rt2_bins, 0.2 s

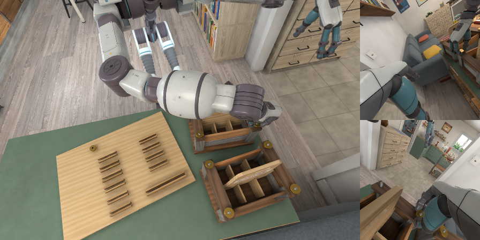R 864 199 910, -1 1 -100, 5 100 1, 18, tips 22 38 153, 33 75 154, 9 78 155. L 680 498 1046, 0 1 -100, -100 -1 0, 119, tips 21 14 152, 30 -130 154, 6 -130 154. Camera 1088 -155 1523, -49 11 -86, 34 94 -7

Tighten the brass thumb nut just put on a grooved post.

0 127 129 128 129 129 80 248 128 126 129 128 128 128 128 128 128 128 128 128 128 128 128 0 128 128 128 128 128 128 128 128 128
